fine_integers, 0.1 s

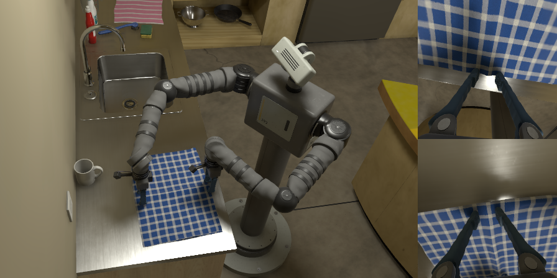R 660 -253 18, 0 0 -100, -57 -82 0, 41. L 415 -84 18, 0 0 -100, -57 -82 0, 41. Camera 1343 523 1567, -55 -38 -75, -64 76 8
66000,-25346,1752,29973,-9389,-25,4058,41537,-8438,1847,29948,-9363,24,4084

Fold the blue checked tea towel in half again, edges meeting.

66025,-25393,1552,29961,-9373,-20,4064,42057,-8749,1547,29951,-9363,44,4085
